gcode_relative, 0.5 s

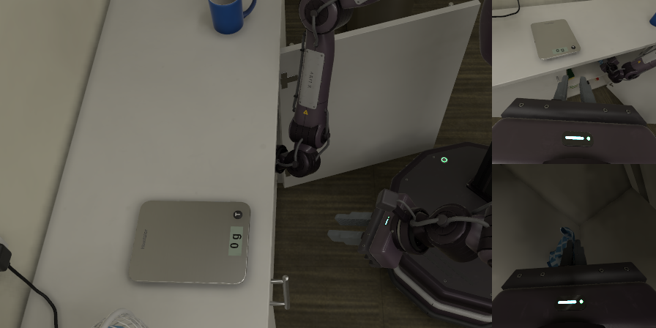R 460 -499 527, 42 -86 -30, -45 -48 75, 3. L 542 -61 852, 29 -75 -59, -93 -37 0, 22. Camera 898 213 1734, -31 -45 -84, -75 66 -8

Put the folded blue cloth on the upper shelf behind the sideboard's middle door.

T1 G91 G1 X49.4 Y52.7 Z-39.8 A11.9 B-5.7 C-3.8 S0.0
T2 G91 G1 X0.2 Y0.2 Z-0.1
